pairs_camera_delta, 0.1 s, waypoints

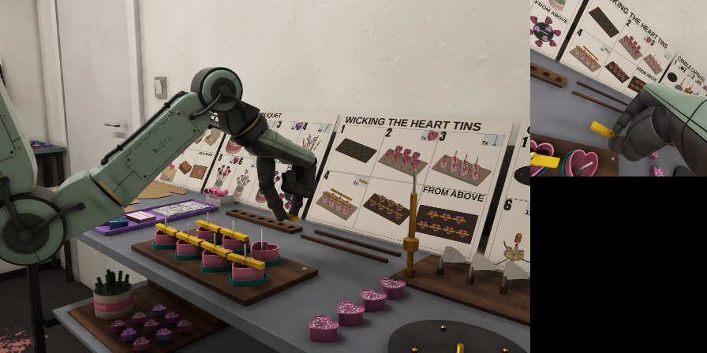R 42 62 845, 8 97 21, 90 -16 41, 0, tips 19 43 149, 22 69 150, 8 54 76, -13 52 68. Base. Camera 329, 0 -98 -19

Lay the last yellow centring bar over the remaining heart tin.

position x=-10 y=+1 z=-4 rotation rx=+0.0 ry=-4.1 rz=-0.2 thumb thumb_x=+1 thumb_y=+8 thumb_z=-2 index index_x=+1 index_y=-8 index_z=-2 middle middle_x=+0 middle_y=+0 middle_z=+0 ring ring_x=+0 ring_y=+0 ring_z=+0 | base forward=+0 left=+0 turn_left=+0.0
